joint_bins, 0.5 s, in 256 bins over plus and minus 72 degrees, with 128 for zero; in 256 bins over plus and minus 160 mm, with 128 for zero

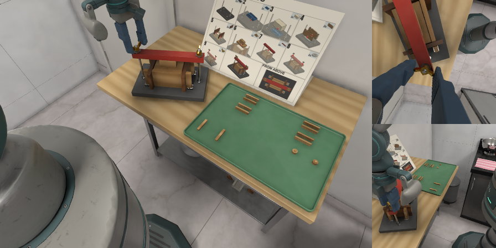R joints -19 46 102 -1 32 -53, 554 176 968, 0 -1 -100, -95 31 0, 42. Torso joints 334. Camera 47 -293 1412, 53 29 -80, 43 -90 -5

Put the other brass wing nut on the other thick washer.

127 129 126 129 129 164 102 128
